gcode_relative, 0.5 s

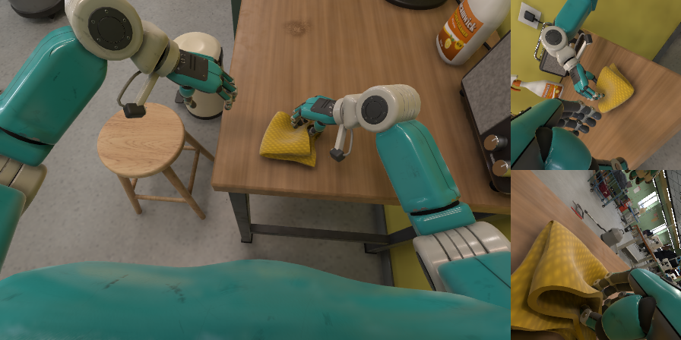R 379 -65 17, 10 9 -99, 53 84 13, 11, tips 11 26 80, 14 49 83, 2 45 83, -8 41 81, -18 42 72. L 350 95 111, 17 2 -99, -10 99 0, 42, tips 10 -5 82, 14 -57 83, 3 -57 83, -8 -57 80, -18 -58 72. Camera 107 7 416, 41 3 -91, 8 -100 0

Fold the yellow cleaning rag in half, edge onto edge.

T1 G91 G1 X-1.1 Y-2.5 Z14.4 A0.0 B0.0 C0.0 S42.9
T1 M100 (thumb) -0.4 -17.3 0.8
T1 M100 (index) -0.2 13.5 0.8
T1 M100 (middle) 0.0 11.4 -0.3
T1 M100 (ring) 0.0 14.2 0.1
T1 M100 (little) -1.1 16.0 0.3
T2 G91 G1 X0.4 Y-0.7 Z-0.1 A0.0 B0.0 C0.0 S42.3
